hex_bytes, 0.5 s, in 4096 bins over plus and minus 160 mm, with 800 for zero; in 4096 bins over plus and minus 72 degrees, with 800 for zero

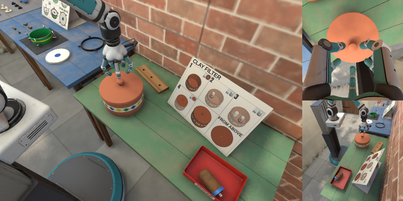R -159 558 634, 0 100 0, -43 0 -90, 70, tips 0 -43 146, 41 -13 146, 25 35 146, -26 35 146, -41 -14 146. Base. Camera 805, 0 78 62, 100 0 0

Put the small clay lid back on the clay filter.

8118047FD8008008008E7800800800800800800800800800800800800800800800800800800
